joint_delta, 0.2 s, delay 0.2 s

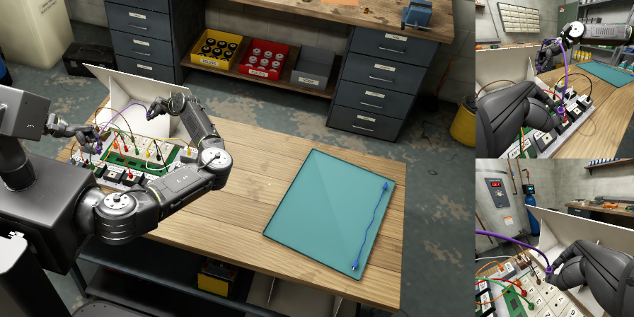R joints 75 32 -79 75 108 -44 15, 602 -13 200, -31 59 -75, 88 47 0, 0, tips 13 30 105, 14 48 105, 5 38 53, -9 36 47, -18 35 43. L joints 88 67 -103 136 63 -27 75, 393 70 208, -22 -63 -74, -94 34 -1, 0, tips 14 -30 104, 13 -49 105, 6 -38 52, -9 -36 47, -18 -35 43. Torso joints 800. Base. Camera -373 -599 1214, 65 17 -74, 30 -95 5

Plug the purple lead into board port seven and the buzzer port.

R488495502489500504486499t505527488i504476487m500500501r500500500l500500500 L473498502504455503525499t502476489i505523489m500500500r500501499l500500500 B500500500
